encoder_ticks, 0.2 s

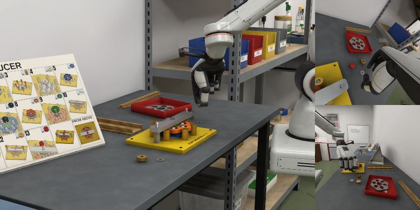R joints -11 -13 140 -64 64 91, 436 -55 66, 2 0 -100, 36 -93 0, 12, tips 25 43 155, 25 90 156, 9 62 106, -14 57 94, -30 56 84. Torso joints 450. Base. Camera 159 1693 501, 23 -94 -24, -97 -24 0
1920,1902,3642,1320,2779,3088,12,25,43,155,25,90,156,9,62,106,-14,57,94,-30,56,84,450,0,0,2048

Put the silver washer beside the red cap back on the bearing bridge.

1944,1933,3640,1302,2800,3141,12,24,43,154,25,89,156,9,62,106,-14,57,94,-30,56,84,450,0,0,2048
